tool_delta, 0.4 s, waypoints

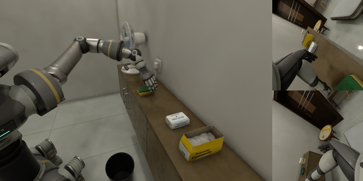R -416 154 -152, 94 2 34, 30 43 -85, 81, tips 13 -10 103, 18 89 104, 3 90 105, -11 90 102, -24 88 86. L 61 376 678, 32 94 9, -30 1 95, 81, tips 13 11 103, 18 -88 104, 3 -89 105, -11 -90 102, -23 -88 86. Camera 457, -2 51 86, 100 3 0

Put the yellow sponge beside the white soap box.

R500500500 L513576504499501501500t500500500i500499500m500500500r500501500l500500500
